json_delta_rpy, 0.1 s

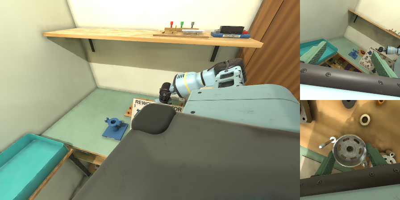R 293 -617 68, 14 -11 -98, -62 -78 0, 73. L 273 349 470, 62 -78 -7, -75 -62 21, 110. Base. Head -61 39. Camera 86 -75 629, 38 -68 -63, -87 -49 0

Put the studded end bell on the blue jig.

{"right": {"position": {"x": 17.4, "y": 0.6, "z": 7.9}, "rotation": {"roll": 0.0, "pitch": 0.0, "yaw": 0.6}, "grip": 0.57}}
